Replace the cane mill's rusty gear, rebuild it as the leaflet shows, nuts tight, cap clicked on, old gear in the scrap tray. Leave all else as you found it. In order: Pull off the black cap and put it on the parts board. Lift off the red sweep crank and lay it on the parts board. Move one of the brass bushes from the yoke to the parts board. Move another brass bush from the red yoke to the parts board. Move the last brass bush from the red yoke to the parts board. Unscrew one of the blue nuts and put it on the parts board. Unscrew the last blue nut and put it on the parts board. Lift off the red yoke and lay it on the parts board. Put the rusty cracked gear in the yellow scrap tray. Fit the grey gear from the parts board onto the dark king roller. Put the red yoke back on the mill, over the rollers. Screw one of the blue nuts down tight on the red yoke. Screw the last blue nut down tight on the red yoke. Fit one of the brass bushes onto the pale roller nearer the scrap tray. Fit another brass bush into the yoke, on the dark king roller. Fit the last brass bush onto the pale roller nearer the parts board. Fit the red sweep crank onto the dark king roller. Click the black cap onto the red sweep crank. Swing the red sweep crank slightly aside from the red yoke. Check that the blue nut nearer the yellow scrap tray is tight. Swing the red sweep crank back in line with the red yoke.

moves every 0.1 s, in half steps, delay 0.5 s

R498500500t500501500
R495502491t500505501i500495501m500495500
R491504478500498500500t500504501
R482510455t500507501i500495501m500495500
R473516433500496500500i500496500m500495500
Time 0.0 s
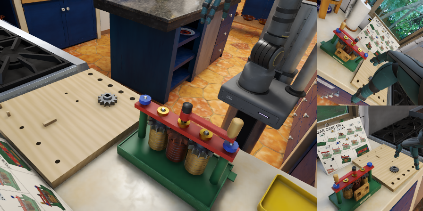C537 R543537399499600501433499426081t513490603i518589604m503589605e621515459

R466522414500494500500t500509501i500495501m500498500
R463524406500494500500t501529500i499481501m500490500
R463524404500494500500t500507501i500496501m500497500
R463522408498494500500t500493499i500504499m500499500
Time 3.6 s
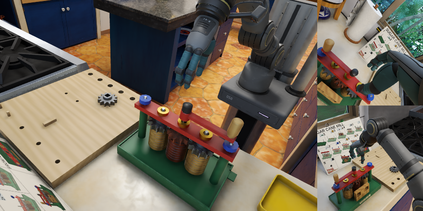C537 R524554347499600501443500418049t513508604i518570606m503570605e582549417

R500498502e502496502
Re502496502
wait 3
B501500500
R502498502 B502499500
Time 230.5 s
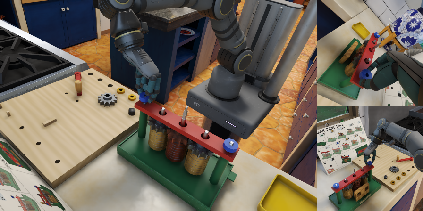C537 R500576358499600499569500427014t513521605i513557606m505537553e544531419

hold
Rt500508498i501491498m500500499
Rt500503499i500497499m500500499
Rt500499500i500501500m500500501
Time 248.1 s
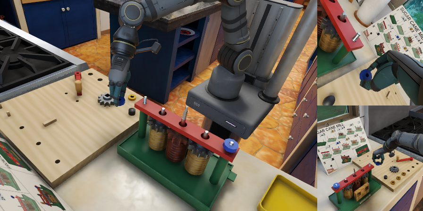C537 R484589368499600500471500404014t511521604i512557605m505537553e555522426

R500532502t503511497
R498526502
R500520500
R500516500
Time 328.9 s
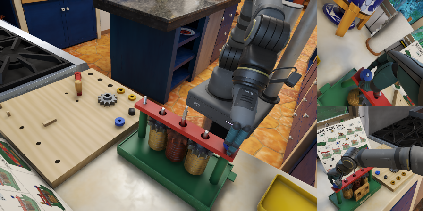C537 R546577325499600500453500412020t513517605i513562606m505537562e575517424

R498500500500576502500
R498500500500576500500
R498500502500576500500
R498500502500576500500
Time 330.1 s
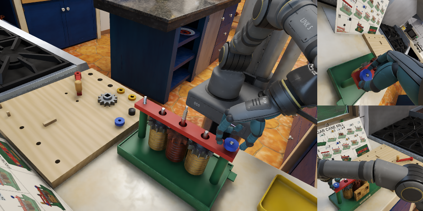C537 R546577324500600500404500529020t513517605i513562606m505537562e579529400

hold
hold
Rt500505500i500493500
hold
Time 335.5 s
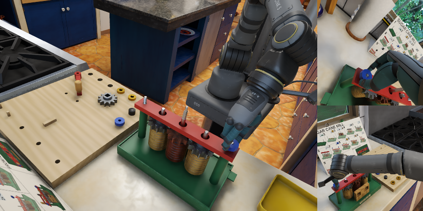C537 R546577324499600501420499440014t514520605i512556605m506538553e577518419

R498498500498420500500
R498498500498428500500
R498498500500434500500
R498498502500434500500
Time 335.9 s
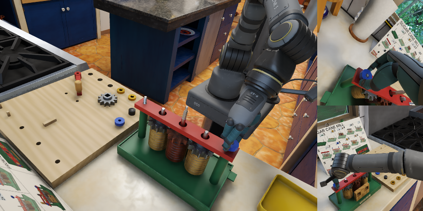C537 R546577324499600501427500432014t513520605i512556605m506538553e577518420

R498498502500428500500
R498498502498420500500
R498498500498412498500
R498500500498410498500
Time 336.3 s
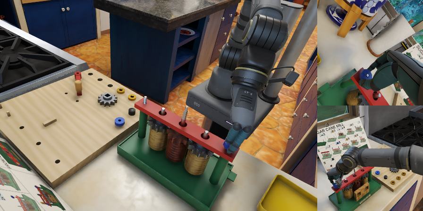C537 R546577325499600500466500406014t513520605i512556605m506538553e575517424

R498500500500408498500
R498498502500408500500
R498498502500412500500
R498498502500418498500
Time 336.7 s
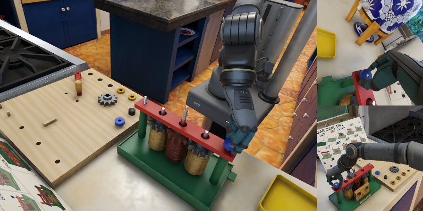C537 R546577325498600500510500400014t514520605i512557605m506538553e571518422

R500500502500424498500
R500500502500430498500
R500500502500450500500
Rt498512497i502488497
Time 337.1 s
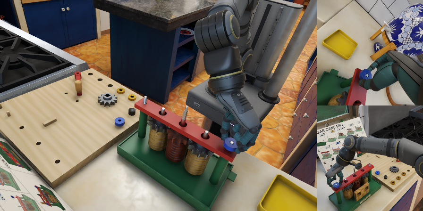C537 R546577325499600499561500421014t514520605i512556605m506538553e561523416

hold
hold
R498498502500500500500
hold
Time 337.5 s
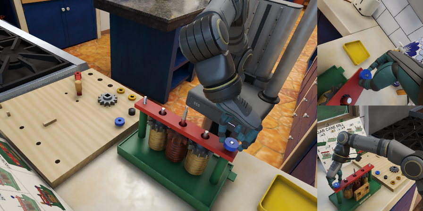C537 R545577325500600498590499455014t514520605i512556605m506538553e553532406

hold
R500498500
R500496500
hold
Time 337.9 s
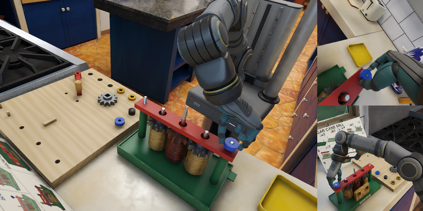C537 R545577325500600498592499461014t513520605i513556605m506538553e552535403

R498494500
R500500502
R498500502
hold
R498498500
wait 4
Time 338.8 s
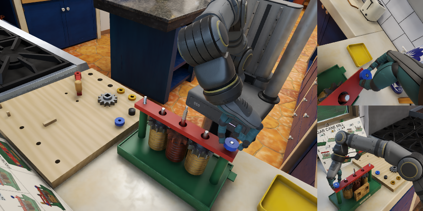C537 R545577325500600498592499461014t513520605i513556606m506538553e552535404

hold
Rt501511497
hold
hold
R500500502
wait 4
Rt500508499i501491498
Rt500502500i500498500
Rt500499500i500501500
Rt500499500i500501500
Rt500498500i500502500
Rt500498500i500502500
Rt500497500i500503500
Rt500498500i500504500m500499502
Rt500500499i500502500m500499506
Rt500501500m500498506
Rm500499506
Rm500500504
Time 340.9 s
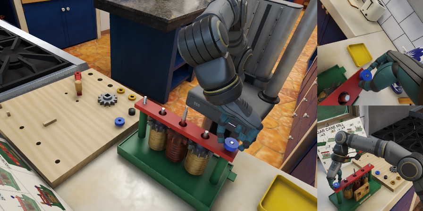C537 R546577325500600498592499461018t513518605i512559606m506538553e552535404

hold
hold
Rm500501501
hold
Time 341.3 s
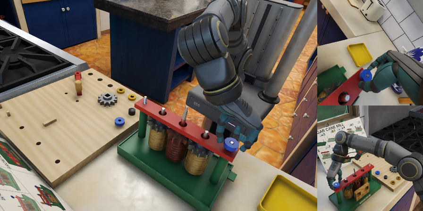C537 R546577325500600498592499461020t513516604i512562606m506536558e552535404

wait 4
R498498500500506500500
R498498500500526500500
R498498502500550500500
R498498502500566500500
R498498502500572500500
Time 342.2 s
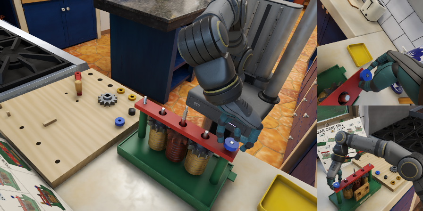C537 R546577325500600498592499461020t513517605i512562606m506537562e552535404

R500498502500574500500
R498500502500576500500
R498498502498576500500
R498500502500576500500
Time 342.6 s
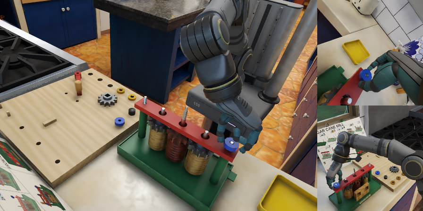C537 R546577325500600498584499445020t513517605i512562606m506537562e553532407

R500498502500574500500
R500498502500574500500
R498498500500574502500
R500498500500576502500
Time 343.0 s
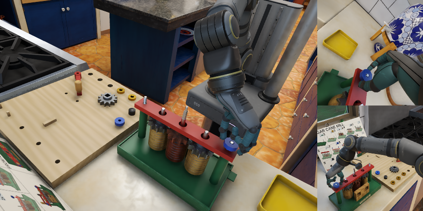C537 R546577325499600499556500417020t513517605i512562606m506537562e560523416

R500498498500572500500
R500498500498568500500
R498500500500564500500
R498500500500566500500
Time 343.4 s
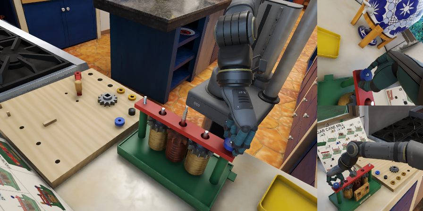C537 R546577325499600500507500400020t513517605i512562606m506537562e569519422

R498500500500570500500
R498498500500574500500
R498498500500576500500
R498498500500576502500
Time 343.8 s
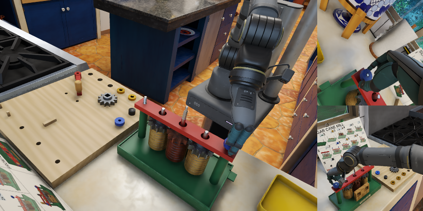C537 R546577325499600500464499407020t513517605i512562606m506537562e575517424

R498500500500576502500
R498500500500576502500
R498500500500576500500
R498500500500576500500
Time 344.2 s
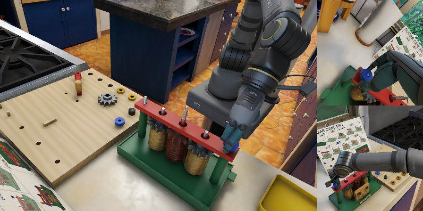C537 R546577325499600501429500429020t513517605i512562606m506537562e577517422

R498500502500576500500
R498500502500576500500
R498500500500574500500
R498500500500566500500
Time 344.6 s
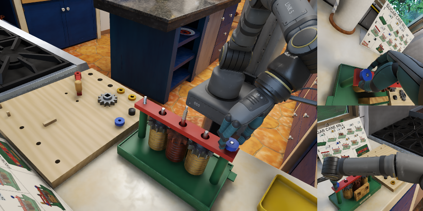C537 R546577324499600501405499469020t513517605i512562606m506537562e578520414

R500500500502542500500
R500500502
R499500504500504500500
hold
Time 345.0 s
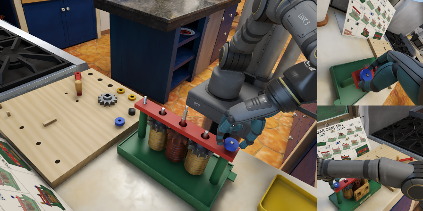C537 R546577324500600501401500515020t513517605i512562606m506537562e579526403

hold
hold
hold
Rt499504500i500494500
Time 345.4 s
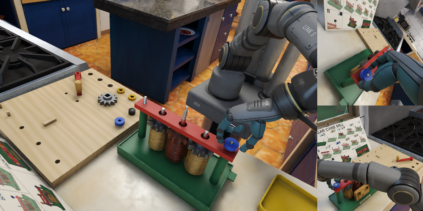C537 R546577324500600502408499539020t513517605i512562606m506537562e578533395

Rt499506500i500492500
Rt500505500
Rt500505500i500498499
Rt500504499i501492498
Rt501508498i502488497m500500498
Rt501511497i502485496m500500497
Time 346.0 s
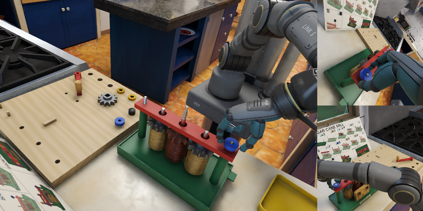C537 R546577324500600501408499539019t513517605i512561606m506537562e579533395

hold
Rm500500497
hold
Rm500500497
R498498502
hold
Rm500500498
hold
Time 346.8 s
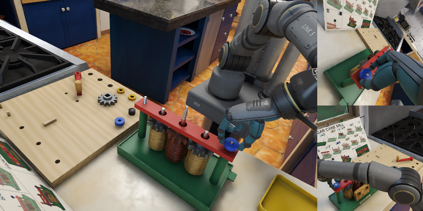C537 R546577324500600501408499539013t513521605i512557606m506537559e579533395

hold
Rm500500498
hold
hold
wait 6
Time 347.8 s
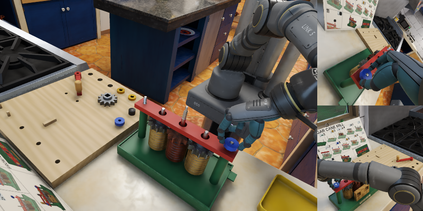C537 R546577324500600501408499539014t513521605i512557606m506537553e578533395

hold
R498498500500492500500
R498498500500470500500
R498498500500446500500
R498498502500430500500
R498498502500424500500
R498498502500416500500
R500498502500410500500
R500498502500406500500
R500498502500404498500
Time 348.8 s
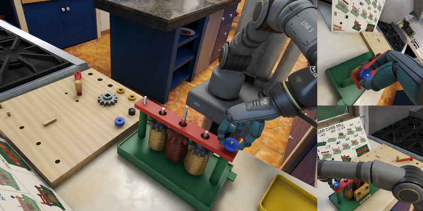C537 R546577324500600502403499524014t512521605i512557606m506537553e579529399

R500498502498404498500
R498496500498406498500
R498496500498418500500
R498498500498428500500
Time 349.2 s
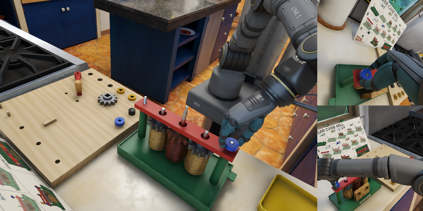C537 R546577324499600502403499475014t513521605i512557605m506537553e578521412

R498498500500434500500
R498498500500436500500
R498498500500428500500
R498498502500418500500
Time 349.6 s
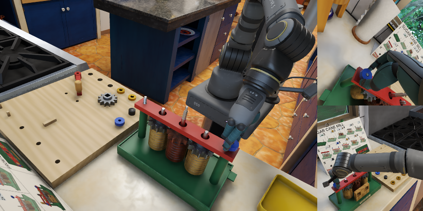C537 R546577325499600501433500425014t513521605i512557606m506537553e577517422

R498498502500408500500
R498498500500402498500
R498498500498400498500
R498498500498400498500
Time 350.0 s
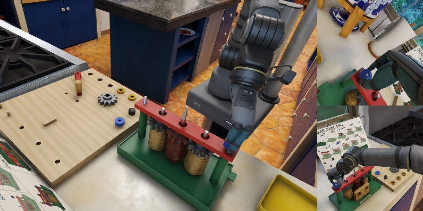C537 R546577325498600500470500405014t513521605i512557606m506537553e575517424

R500498502498406500500
R500500502500414500500
R500500502500422500500
R498500502502426500500
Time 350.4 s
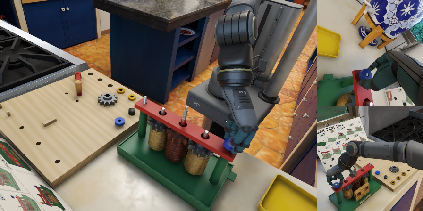C537 R546577325498600499522500402014t513521605i512557606m506537553e568519421

R498500502502442500500
hold
R498500502500488500500t498512497m500501499
hold
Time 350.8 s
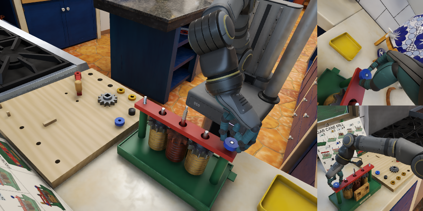C537 R545577325499600497572499430014t514520605i512557605m506537553e557526412

hold
hold
R498498502
hold
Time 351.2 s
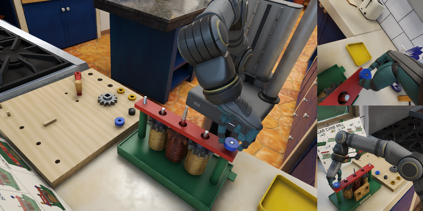C537 R545577325500600498592499461014t514520605i512557605m506537553e552535404

hold
R498496502
hold
R498496500
R498498502
hold
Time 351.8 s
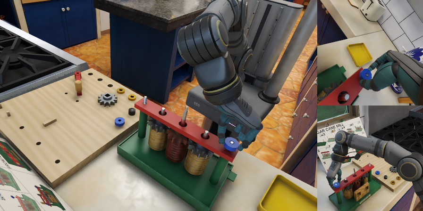C537 R545577325500600498592499461014t513521605i512557605m506538552e552535403

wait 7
Rt501511497
R498498500
R498500500
hold
hold
hold
hold
hold
Rt500508498i501491498
Rt500502500i500497500
Rt500499500i500501500
Rt500499500i500501500
Rt500498500i500502500
Rt500498500i500502500
Rt500497500i500503500
Rt500498500i500503500m500500501
Rt500499500m500499504
Rm500499505
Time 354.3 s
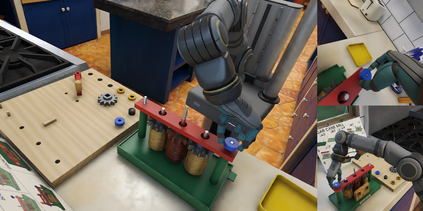C537 R545577325500600498592499461017t513519605i512559606m506538552e552536403

Rm500500505
Ri501499500m499500505
Rm499500505
Rm500499504
Rm500500502
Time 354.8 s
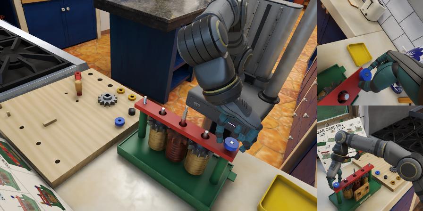C537 R545577325500600498592499461021t513516605i512562606m506537555e552536403

Rm500500501
hold
hold
hold
